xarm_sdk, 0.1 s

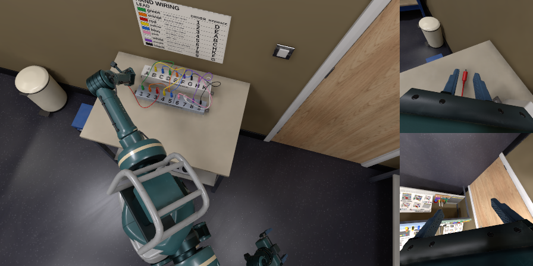R 410 -329 99, 71 0 -71, 0 100 0, 110. L 121 811 71, -10 70 -71, 99 15 0, 33. Base. Camera 95 -113 1344, 19 30 -93, 89 -46 3
right.set_servo_cartesian([409.9, -329.2, 98.5, -180.0, 45.0, -179.8])
right.set_gripper_position(850)
left.set_servo_cartesian([121.1, 811.2, 70.9, 179.9, -44.9, 98.6])
left.set_gripper_position(257)
base.move(0.0, 0.0, 0.0)

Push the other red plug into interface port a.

left.set_servo_cartesian([122.1, 815.0, 56.1, 179.8, -44.9, 98.7])
left.set_gripper_position(280)
